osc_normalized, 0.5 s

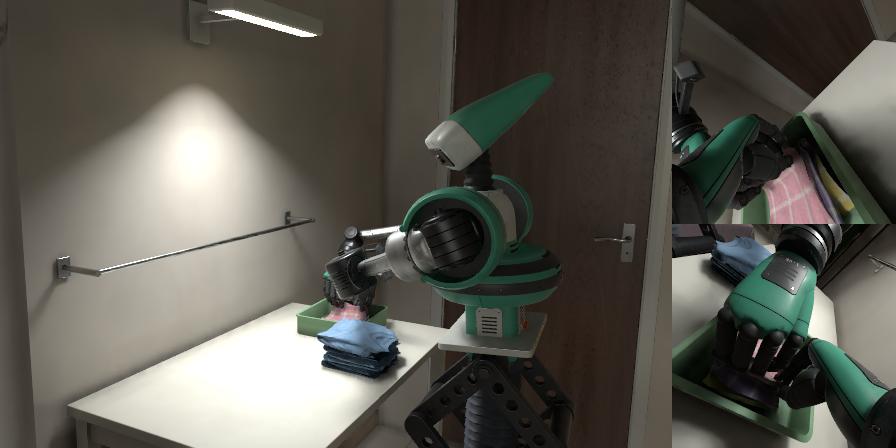R 502 -321 885, 1 3 -100, 6 100 3, 0, tips 15 36 124, 21 49 125, 5 50 125, -13 47 122, -27 49 109. L 426 -316 886, 22 -13 -97, 6 99 -12, 0, tips 16 -43 124, 21 -63 125, 4 -53 127, -12 -52 121, -27 -54 109. Base. Camera -242 1321 1414, 42 -90 -15, -91 -42 1

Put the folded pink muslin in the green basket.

[0.000, 0.000, -0.010, 0.000, 0.000, 0.000, 0.87, -0.009, -0.125, 0.035, 0.009, 0.132, 0.028, -0.009, 0.101, 0.015, 0.000, 0.082, 0.006, -0.010, 0.082, 0.003, 0.000, -0.009, -0.013, -0.013, 0.006, 0.000, 0.76, -0.005, 0.104, 0.014, 0.000, -0.021, 0.002, -0.003, -0.093, 0.006, 0.000, -0.055, 0.004, -0.003, -0.062, 0.000, 0.000, 0.000, 0.000]
